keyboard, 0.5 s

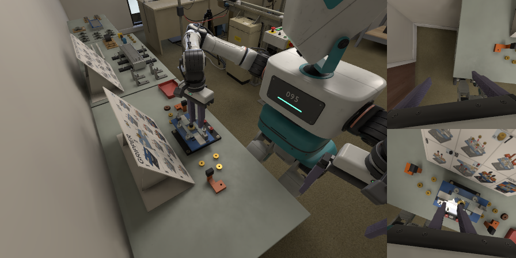R -12 519 523, 0 100 0, -72 0 70, 35. L 302 444 153, 0 100 0, -70 0 71, 128. Base. Camera 651, -4 73 68, 100 5 0

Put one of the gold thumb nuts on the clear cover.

R> d63 f25 s72 q39
